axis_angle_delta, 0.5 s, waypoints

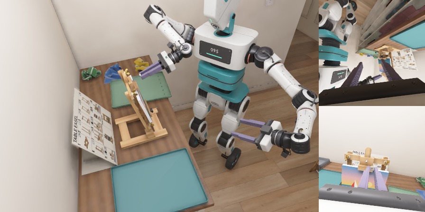R 544 -187 367, 81 -49 -32, -52 -85 1, 17. L 465 329 236, -10 -92 -38, 98 -1 -22, 70. Base. Camera 1165 546 1042, -51 -52 -69, -65 75 -9

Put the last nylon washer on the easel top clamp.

right position: 3.4 0.8 0.1; rotation: -0.43 -0.90 0.05 5.7; gripper: 1.3
left position: 0.0 0.0 0.0
